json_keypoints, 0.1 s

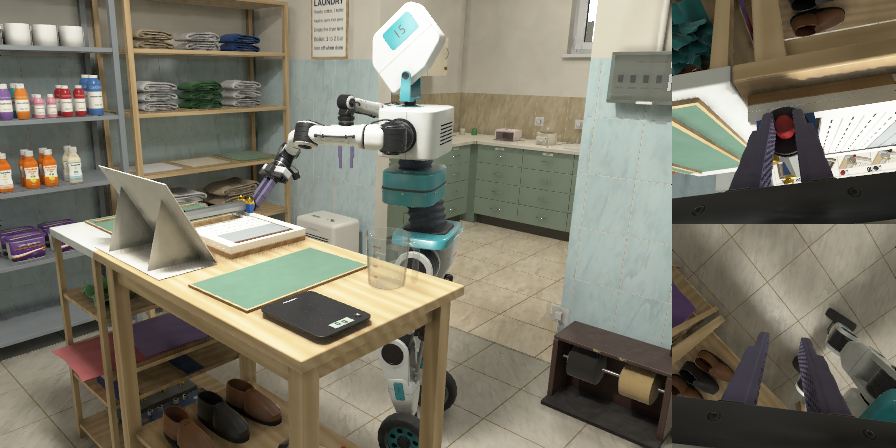R 394 -181 177, -1 0 -100, -92 -39 1, 34. L 609 188 71, 26 66 -71, -93 37 1, 21. Base. Camera -553 1995 572, 40 -88 -26, -91 -42 1
{"right": {"points": [394.7, -180.9, 297.2, 418.7, -170.7, 177.0, 369.0, -191.8, 177.5]}, "left": {"points": [578.7, 108.7, 156.5, 590.4, 195.1, 71.5, 628.3, 180.2, 71.3]}, "base": [0.0, 0.0, 0.000]}

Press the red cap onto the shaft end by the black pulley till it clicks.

{"right": {"points": [395.0, -180.1, 297.3, 418.9, -170.1, 177.0, 369.2, -191.2, 177.5]}, "left": {"points": [580.0, 111.5, 155.8, 596.3, 197.0, 71.8, 625.1, 185.8, 71.6]}, "base": [0.1, 0.1, 0.000]}
